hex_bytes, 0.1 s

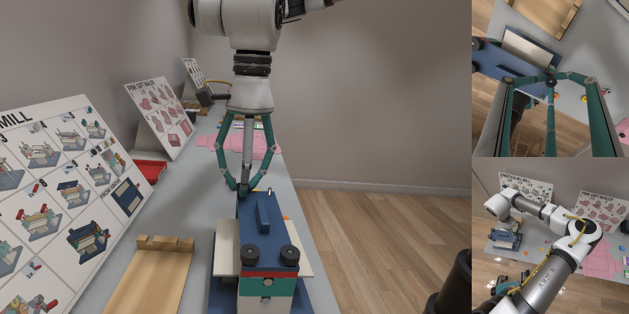R 25 226 401, -1 100 -1, 1 1 100, 19, tips 0 -14 199, 15 6 199, -14 10 198. Base. Camera 364, 2 38 92, 100 -5 0

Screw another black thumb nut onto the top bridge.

7FC7FB80080380AA90FAE800800800800800800800800800800800800
